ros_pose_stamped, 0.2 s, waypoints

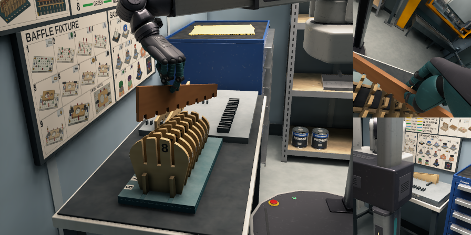R 536 416 242, 1 -1 -100, -88 47 -1, 4, tips 16 37 122, 24 57 122, 6 56 123, -8 29 64, -17 31 56. Base. Camera 370 1339 518, 16 -92 -36, -99 -15 -4
pose: {position: {x: 0.5358, y: 0.4161, z: 0.2422}, orientation: {x: -0.515, y: 0.857, z: -0.006, w: 0.004}}
gripper: {position: 0.0038}
thumb: {thumb_x: 0.0155, thumb_y: 0.0374, thumb_z: 0.1216}
index: {index_x: 0.0238, index_y: 0.0566, index_z: 0.1216}
middle: {middle_x: 0.0060, middle_y: 0.0558, middle_z: 0.1227}
ring: {ring_x: -0.0078, ring_y: 0.0290, ring_z: 0.0640}
little: {little_x: -0.0169, little_y: 0.0310, little_z: 0.0562}
base: {forward: 0.0000, left: 0.0000, turn_left: 0.000}

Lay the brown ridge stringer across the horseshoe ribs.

pose: {position: {x: 0.5316, y: 0.4397, z: 0.2417}, orientation: {x: -0.572, y: 0.820, z: -0.004, w: 0.002}}
gripper: {position: 0.0000}
thumb: {thumb_x: 0.0166, thumb_y: 0.0567, thumb_z: 0.1134}
index: {index_x: 0.0225, index_y: 0.0499, index_z: 0.1197}
middle: {middle_x: 0.0056, middle_y: 0.0444, middle_z: 0.1171}
ring: {ring_x: -0.0080, ring_y: 0.0293, ring_z: 0.0627}
little: {little_x: -0.0163, little_y: 0.0311, little_z: 0.0571}
base: {forward: 0.0001, left: 0.0000, turn_left: 0.000}
